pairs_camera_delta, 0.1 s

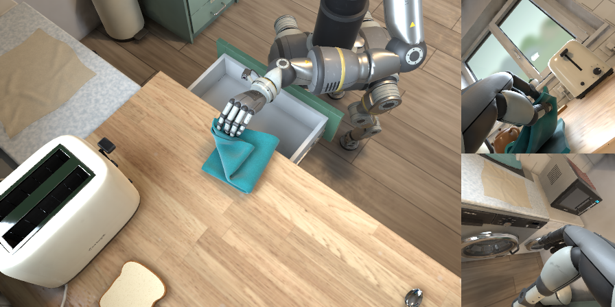R -137 -586 932, 3 43 90, -100 10 -1, 81, tips 13 -10 103, 18 89 104, 3 89 105, -11 90 102, -24 88 86. L -12 -58 846, -50 84 22, 40 0 92, 0, tips 24 -41 102, 21 -52 107, 4 -40 102, -11 -41 102, -23 -43 92. Camera 1696, -4 -43 -90

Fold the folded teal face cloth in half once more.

R: position x=+0 y=+0 z=+0 | L: position x=-1 y=+3 z=-2 rotation rx=+1.8 ry=+4.5 rz=+3.3 thumb thumb_x=-8 thumb_y=-18 thumb_z=-9 index index_x=-4 index_y=+19 index_z=-7 middle middle_x=+0 middle_y=+0 middle_z=+1 ring ring_x=+0 ring_y=+1 ring_z=+0 little little_x=+0 little_y=+1 little_z=+0
